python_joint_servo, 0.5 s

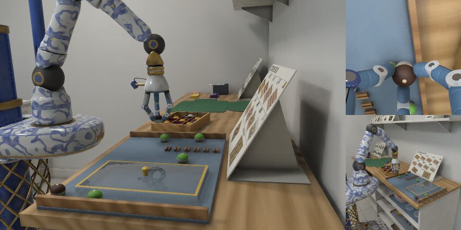R joints 7 20 13 116 -6 44 -39, 461 25 94, 1 0 -100, 67 74 0, 28, tips 0 -21 146, 20 12 146, -18 11 147. Torso joints 505. Base. Camera 729 -1019 307, -20 96 -19, 98 19 -4
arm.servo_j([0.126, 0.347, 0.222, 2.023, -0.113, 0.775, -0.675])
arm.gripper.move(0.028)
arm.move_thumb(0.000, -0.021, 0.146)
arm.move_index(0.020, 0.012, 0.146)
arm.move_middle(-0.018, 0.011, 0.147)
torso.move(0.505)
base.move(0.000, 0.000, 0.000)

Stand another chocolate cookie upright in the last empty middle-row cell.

arm.servo_j([-0.092, 0.394, 0.262, 1.952, -0.140, 0.805, -0.409])
arm.gripper.move(0.013)
arm.move_thumb(0.000, -0.015, 0.144)
arm.move_index(0.012, 0.007, 0.143)
arm.move_middle(-0.010, 0.005, 0.144)
